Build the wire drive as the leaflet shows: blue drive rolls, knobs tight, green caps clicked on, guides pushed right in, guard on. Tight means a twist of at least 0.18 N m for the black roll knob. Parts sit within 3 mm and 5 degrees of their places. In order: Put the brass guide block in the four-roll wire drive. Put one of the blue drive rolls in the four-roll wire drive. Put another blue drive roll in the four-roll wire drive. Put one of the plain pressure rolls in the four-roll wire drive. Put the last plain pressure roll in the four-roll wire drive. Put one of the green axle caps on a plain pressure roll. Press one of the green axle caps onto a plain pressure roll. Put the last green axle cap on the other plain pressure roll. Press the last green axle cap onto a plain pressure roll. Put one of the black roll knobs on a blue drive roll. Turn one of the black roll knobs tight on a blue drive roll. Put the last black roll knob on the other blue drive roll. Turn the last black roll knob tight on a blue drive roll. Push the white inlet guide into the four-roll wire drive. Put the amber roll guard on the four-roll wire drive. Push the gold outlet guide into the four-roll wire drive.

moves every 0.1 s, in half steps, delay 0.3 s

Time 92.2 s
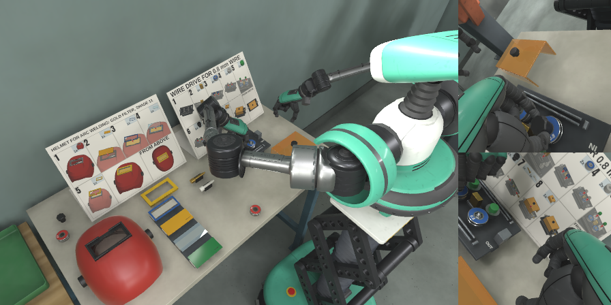C548 R555720498500600500410500544032t515514624i515579625m506544574r490540566l479539559e660662507 L508733467500600501400500505011t517471624i516435625m506455563r490458556l478458551e501662397

L502498500498610500500e540490557
L502496500498570500500
L502496500498528500500
L502498500
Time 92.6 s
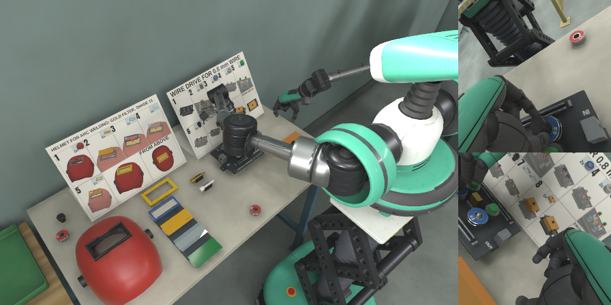C548 R555720498500600500410500545032t515514624i515579625m506544574r490540566l479539559e660662507 L508733467500600501435500576011t516471624i515435625m506455563r490457556l478458551e510660413

Lt499491498i502511497l500500499
Lt499495499i501506499
L500496500500494502500t499498500i500502500l501500500
L498494500500488502500t500500499i500499500l500500501
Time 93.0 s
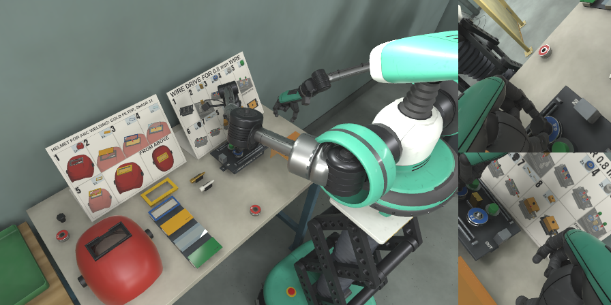C548 R555720498500600500410500544032t515514624i515579625m506544574r490540566l479539559e660662507 L508733467500600500452500588011t515472624i515435625m506455563r490457556l478458551e512660414

L498494500502482502500t500501500
L498496498502470500500t500502500i500499500
L498500498500434500500t500503500i500499499
L500500500500398500500i500498500e464506448
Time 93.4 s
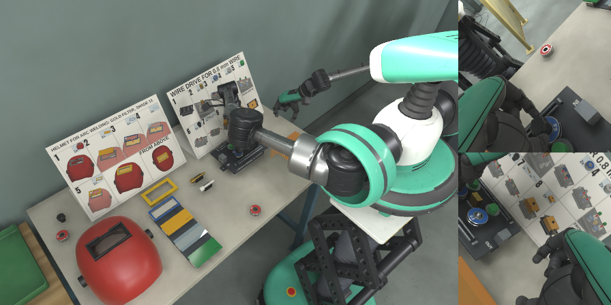C548 R555720498500600500410500545032t515514624i515579625m506544574r490540566l479539559e660662507 L508732467500600500448500585014t515473624i515433626m506455563r490457556l478458551e511660413

L498500502500378500500i500498500
L498498500502374500500i500499500e445496401
L498500498502372500500
L498498500504372500500e456486379
